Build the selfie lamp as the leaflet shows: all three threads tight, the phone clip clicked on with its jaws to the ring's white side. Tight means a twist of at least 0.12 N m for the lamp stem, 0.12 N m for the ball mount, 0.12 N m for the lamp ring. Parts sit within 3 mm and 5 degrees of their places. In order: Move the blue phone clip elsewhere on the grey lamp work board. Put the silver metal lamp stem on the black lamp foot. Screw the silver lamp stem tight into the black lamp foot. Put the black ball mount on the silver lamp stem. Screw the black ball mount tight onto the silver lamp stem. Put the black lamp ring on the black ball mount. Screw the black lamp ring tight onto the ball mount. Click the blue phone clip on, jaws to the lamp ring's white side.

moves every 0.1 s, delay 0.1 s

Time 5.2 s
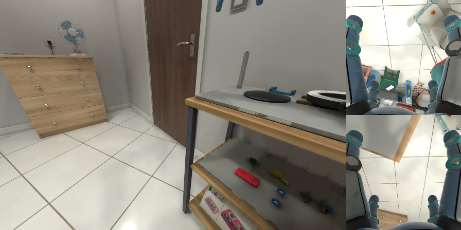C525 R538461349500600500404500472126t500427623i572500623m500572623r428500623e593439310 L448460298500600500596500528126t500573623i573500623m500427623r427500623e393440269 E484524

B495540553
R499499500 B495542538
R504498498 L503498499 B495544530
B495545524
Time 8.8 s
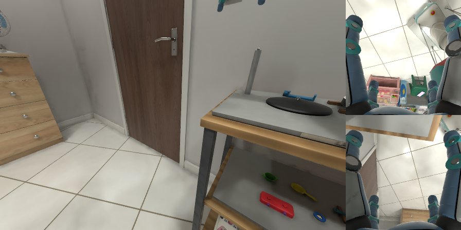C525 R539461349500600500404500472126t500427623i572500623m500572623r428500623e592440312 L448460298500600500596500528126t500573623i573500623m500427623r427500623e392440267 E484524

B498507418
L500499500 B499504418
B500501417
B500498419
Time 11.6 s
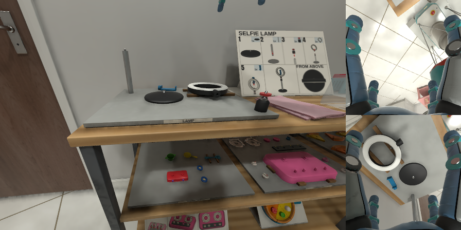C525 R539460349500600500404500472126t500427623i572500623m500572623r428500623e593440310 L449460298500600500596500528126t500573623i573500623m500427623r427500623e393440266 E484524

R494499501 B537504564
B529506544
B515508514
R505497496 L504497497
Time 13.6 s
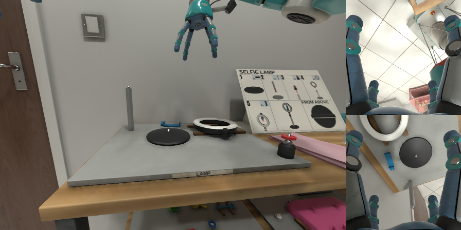C511 R517466354500600500410500455126t500427623i572500623m500572623r428500623e575445326 L437466287500600500590500545126t500573623i573500623m500427623r427500623e387445246 E473510

hold
hold
hold
hold
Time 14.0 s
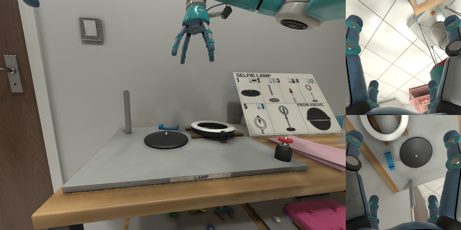C511 R516466354500600500411500455126t500427623i572500623m500572623r428500623e574445327 L436466286500600500589500545126t500573623i573500623m500427623r427500623e387446245 E473510

R495508504500512500500t500507500i494500500m500494500r506500500e499495498
R490517510500526500500t500512500i488500500m500488500r512500500e497489496
R488522514500537500500t500511500i489500500m500489500r511500500e495489496
R487523515500544500500t500509499i490500499m500490499r510500499e490496500
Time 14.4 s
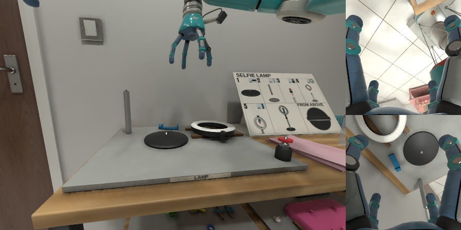C511 R513471357500600499402500478114t500437624i564500624m500564624r436500624e574443326 L436466286500600500589500545126t500573623i573500623m500427623r427500623e387446245 E473510

R488523514501548500500t500506500i490500500m500490500r510500500e489503503
R489522512501549500500t500505500i489500500m500489500r511500500e490507504
R490521510500550500500t500505500i488500500m500488500r512500500e490506503
R490520509500550500500t500506500i489500500m500489500r511500500
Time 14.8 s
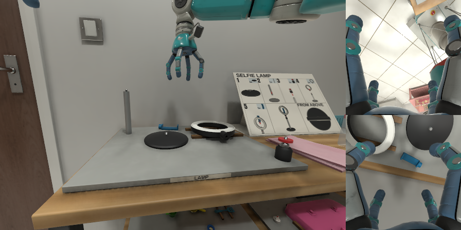C511 R508482363500600500412501547093t500445623i551500623m500551623r449500623e569443327 L436466286500600500589500545126t500573623i573500623m500427623r427500623e387446245 E473510

R489519509501549500500t500508500i489500500m500489500r511500500
R489519509501549500500t500508500i488500500m500488500r512500500
R490519510500549501500t500509500i489500500m500489500r511500500e488506503
R490519512500550500500t500508500i495500500m500495500r505500500e486504501
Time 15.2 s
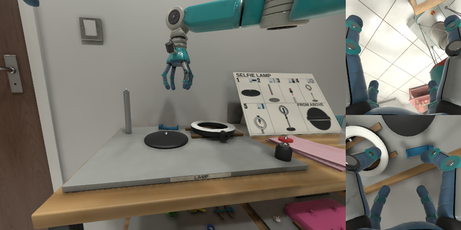C511 R503491367500600500466500594071t500454623i538500623m500538623r462500623e564446328 L436466286500600500589500545126t500573623i573500623m500427623r427500623e387445245 E473510

R490519512501549500500t500512500i496500500m500496500r504500500e485511504
R489521512501549500500t500503500i494500499m500494499r506500499e484513504
R489523513500548500500t500510498i482500495m500482495r518500495
R489521512501544500500t500502499i498500499m500498499r502500499
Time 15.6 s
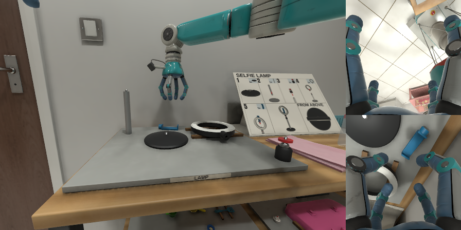C511 R498501373500600500538500593054t500463623i531500623m500531623r469500623e557450330 L436466286500600500589500545126t500573623i573500623m500427623r427500623e387446245 E473510

R489521511501537500500t500503500i505500501m500505501r495500501
R490519511501529501500
R493511506500517500500
R498503501500506500500
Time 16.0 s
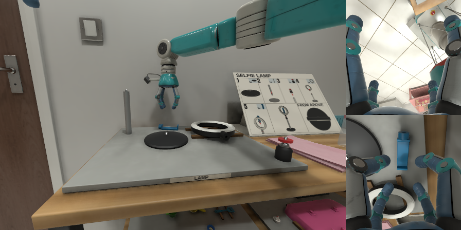C511 R494510378500600500578500563051t500467623i532500623m500532623r468500623e549456330 L436466286500600500589500545126t500573623i573500623m500427623r427500623e387446245 E473510

R500498499
hold
R500500499
R501509499
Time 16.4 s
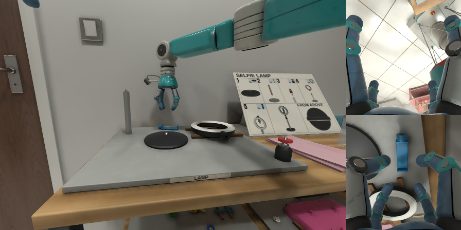C511 R493510378500600500579500561052t500467623i533500623m500533623r467500623e548457330 L436466286500600500589500545126t500573623i573500623m500427623r427500623e387446245 E473510

R502520499
R501528498
R500532498501499500500e502513503
R499529498e501511501
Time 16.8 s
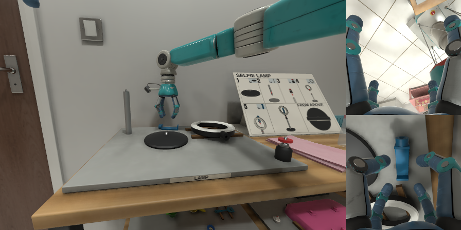C511 R493520378500600500579500562052t500467623i533500623m500533623r467500623e549460331 L436466286500600500589500545126t500573623i573500623m500427623r427500623e387446245 E473510

R499523499
R499517499500500501500
R500514499
R500507500
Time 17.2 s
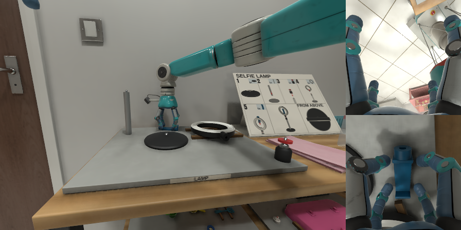C511 R493531378500600500578500562052t500467623i533500623m500533623r467500623e549466332 L436467286500600500589500545126t500573623i573500623m500427623r427500623e387446245 E473510

hold
R501499499
hold
hold
